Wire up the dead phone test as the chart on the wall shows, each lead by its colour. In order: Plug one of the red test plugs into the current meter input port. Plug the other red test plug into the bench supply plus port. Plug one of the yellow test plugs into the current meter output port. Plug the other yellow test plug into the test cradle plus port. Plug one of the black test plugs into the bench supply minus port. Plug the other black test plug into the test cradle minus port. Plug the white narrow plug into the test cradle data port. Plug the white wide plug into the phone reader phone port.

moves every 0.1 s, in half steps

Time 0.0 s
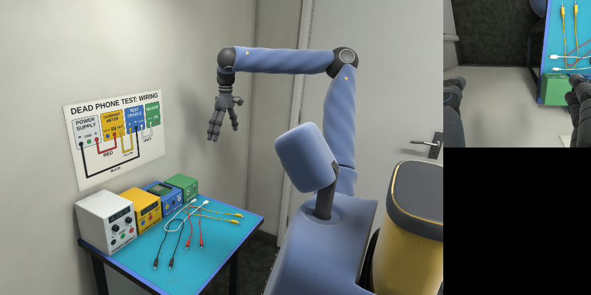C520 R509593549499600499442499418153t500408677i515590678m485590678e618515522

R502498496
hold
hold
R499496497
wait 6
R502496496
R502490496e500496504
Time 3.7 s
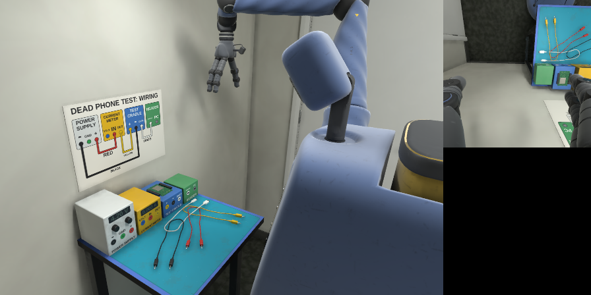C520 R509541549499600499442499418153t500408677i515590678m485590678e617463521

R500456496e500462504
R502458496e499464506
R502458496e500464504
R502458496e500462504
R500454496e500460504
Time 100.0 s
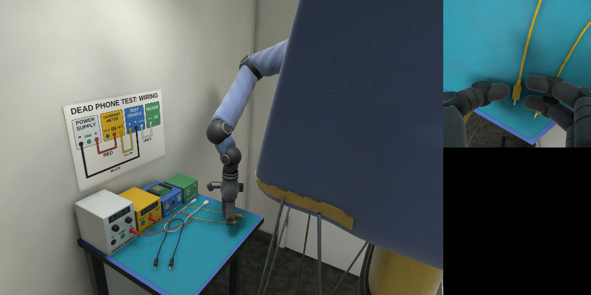C520 R514660478500600501498499600020t500478659i515520660m485520660e540524571

hold
R501506498
R498514499
R501518498
R503516497
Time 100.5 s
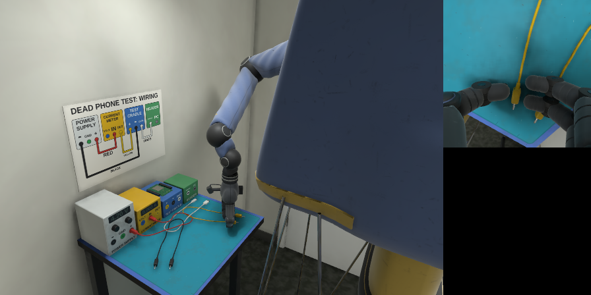C520 R514663479500600501498499600020t500478659i515520660m485520660e541526571

R503512497
R501508498
R499504497
hold
hold
Rt500505500i500496500m500496500
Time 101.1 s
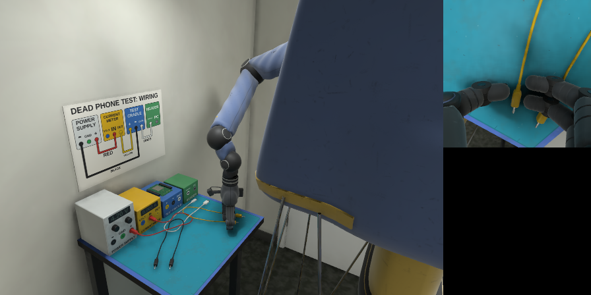C520 R514665479500600501498499600020t500478659i515520660m485520660e541528571

Rt500506500i500495500m500495500
Ri500495500m500495500
Rt500504500i500495500m500495500
Rt500503500i500495500m500495500
Rt500499500i500495500m500499500
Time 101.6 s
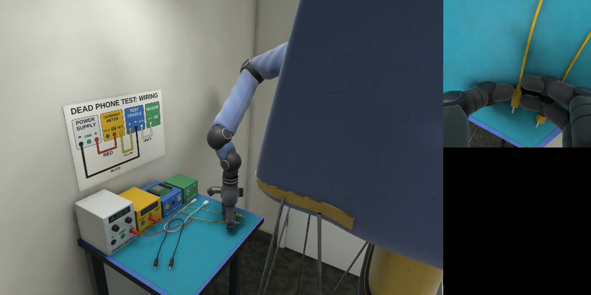C520 R514665479500600501498499600008t500484659i515514660m485515660e541528571

Ri500494500m500501500
Ri500494499
Ri500494499
Ri500494499
Ri500494499
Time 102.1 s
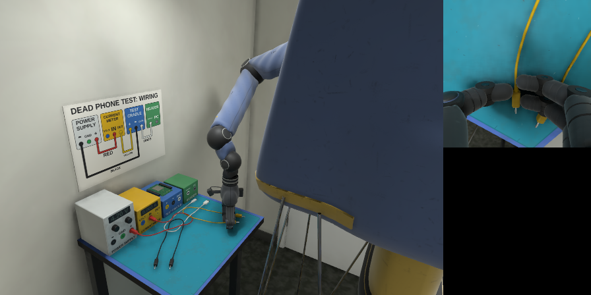C520 R514665479500600501498499600007t500483659i515508661m485516661e541528571

Rt500503499i500499499m500498499
Rt500505498i500498498m500496498
R501494498t500506497m500495498
R501488498
R499482497
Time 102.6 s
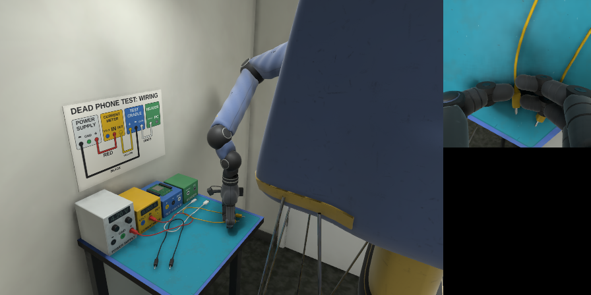C520 R514664479500600501498499600005t500484659i515507660m485515660e541527571

R500478496
R500476496
R502478496
R501486498
hold
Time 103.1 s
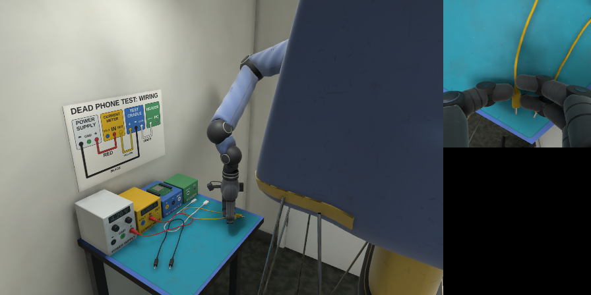C520 R514659478500600501498499600005t500484658i515507661m485515660e541524572

R499496497
hold
hold
hold
R499496497500508500500
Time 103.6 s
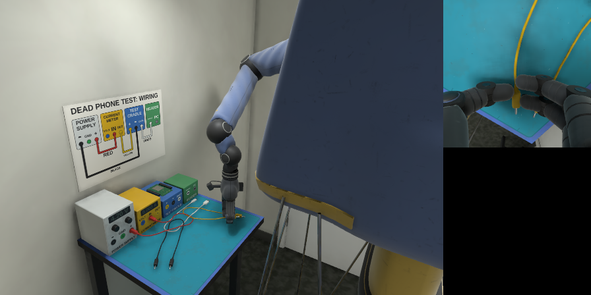C520 R514659478500600501498499600005t500484658i515507661m485515660e541524572

R497496497502518501500
R498494495502522501500
R499492493503522499500
R496490494503522499500
R494490493503524499500
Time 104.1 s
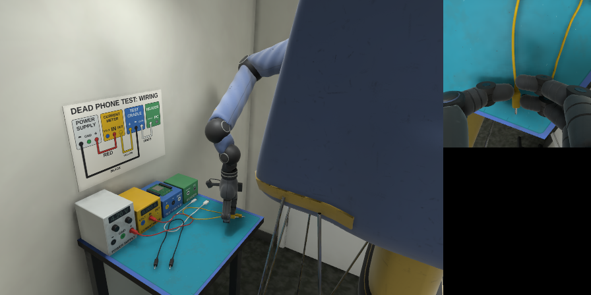C520 R513657478500600502519498598005t500484658i515507661m485515660e539525571

R495490491504524500500
R495488491504526500500
R492488490503526499500
R490488489503528499500
R491488487504528500500
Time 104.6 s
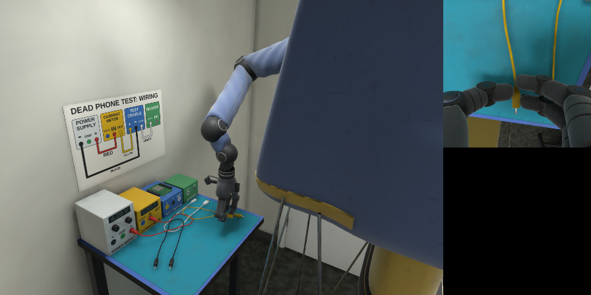C520 R511655476501600505543495590005t500484658i515507661m485515660e534525568

R490488489504528500500
R488488488503530499500
R489488486503532499500
R487490485503532497500
R484490486503532497500e473494486
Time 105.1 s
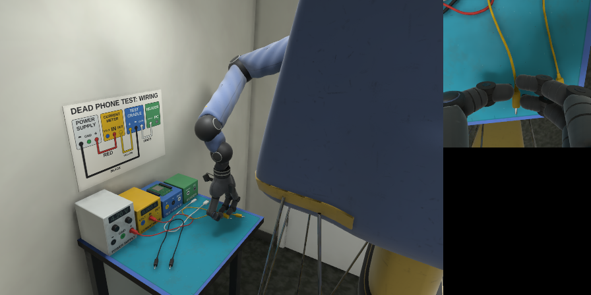C520 R508653473504600506564493576005t500484658i515507661m485515660e527525565

R482492486503532497500
R481492483503532499500
R484492482503534497500e468482483
R483492484503534497500e456464480
R480492482503534497500
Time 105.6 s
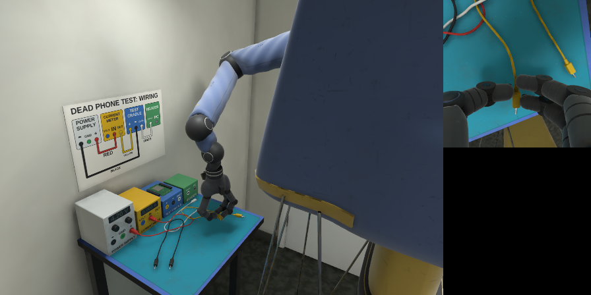C520 R503651470508599507586489550005t500484658i515507661m485515660e517521559

R480492482502536496500e483492490
R480492482502536496500
R481494485501536498500
R479494484501536498500e492500494
R476490485502536496500e478478490
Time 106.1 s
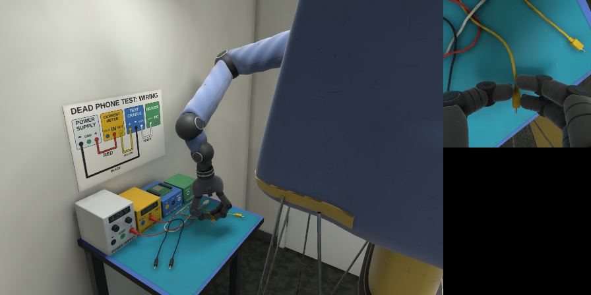C520 R497650466513599505597486518005t500484658i515507661m485515660e513520556

R475492487502536496500e473466488
R475494487502536496500
R474494489500538496500
R474496489499538497500e506504505
R474496490499538497500
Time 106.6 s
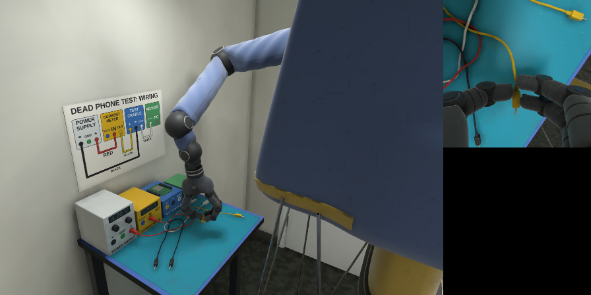C520 R490649463517598500597483484005t500484658i515507661m485515660e509517553

R472494490499538497500
R471494491499538497500
R473496492499536497500
R474498495499536497500
R472496498499538497500
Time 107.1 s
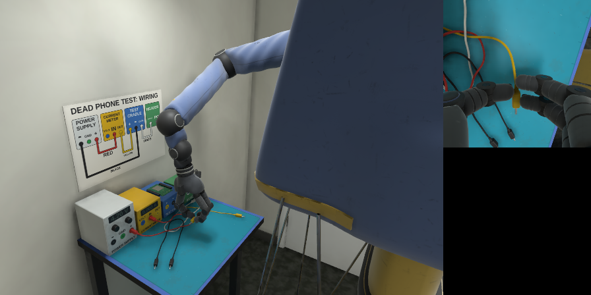C520 R483648461519598492585480452005t500484658i515507661m485515660e510519554

R473498501499538497500
R474498499497538497500
R473498501497536497500e517506510
R472496503499536497500
R474496504498536499500
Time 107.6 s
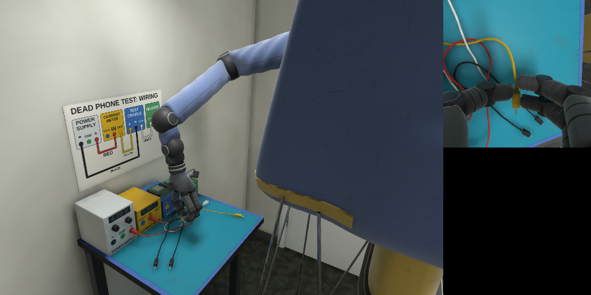C520 R475648462518597484563476426005t500484658i515507661m485515660e514521557

R476500505496536498500
R476500505496536498500
R474500504496536498500
R475500506498536499500
R475500506498534499500
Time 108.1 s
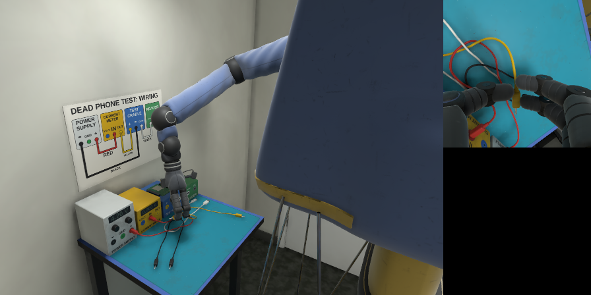C520 R468648464513596476534473410005t500484658i515507661m485515660e521526560

R477502507496534498500e534528513
R479502508496534500500
R483504510497534501500
R483504508497532501500
R483504508497532501500
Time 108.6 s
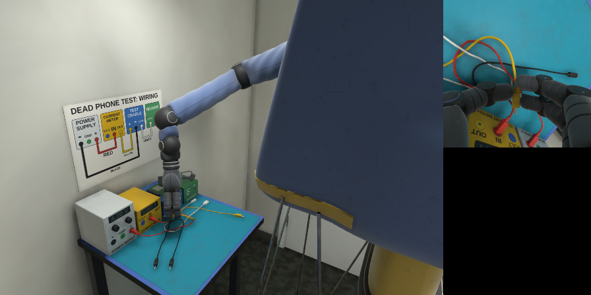C520 R462650467506595470505470405005t500484658i515507661m485515660e529532563

R483504508497532501500
R488506508497530501500
R489506506497530501500
R489504504497528501500
R489506504497528501500
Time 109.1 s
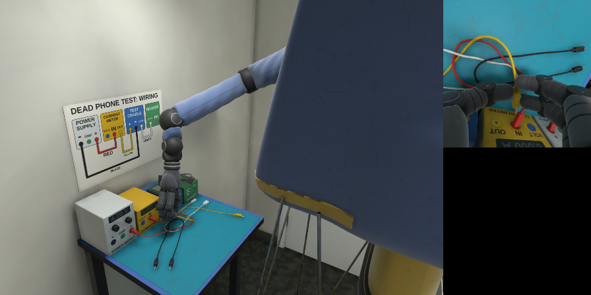C520 R459652469497595467479468408005t500484658i515507661m485515660e536536565

R489506504497528501500
R491506505497526501500
R491506505497526501500
R491506505497524501500
R494504504497524501500e522510505
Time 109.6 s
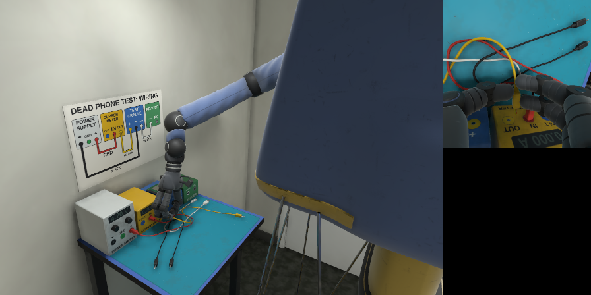C520 R456654471489594467458465416005t500484658i515507661m485515660e542541567

R495502502499522502500
R496502500499522502500
R496502500499520502500
R497502501499512502500
R497502501
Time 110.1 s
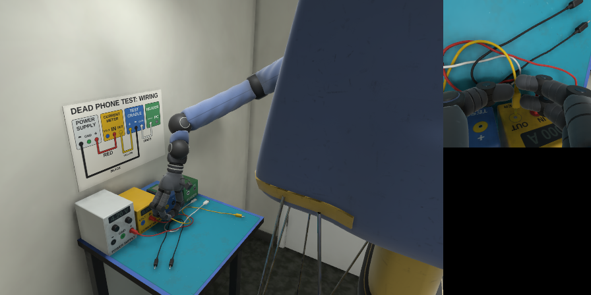C520 R455655472483593468446464424004t500484658i515507661m485515660e547544567

R498502499
hold
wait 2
R500496500
R497496501501498503500
hold
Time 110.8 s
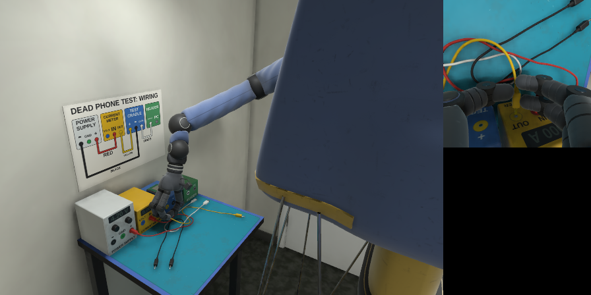C520 R454655472482593468446464424004t500484658i515507661m485515660e547544568

R498498499
R496498500
R494498499
R494498499
R495498502
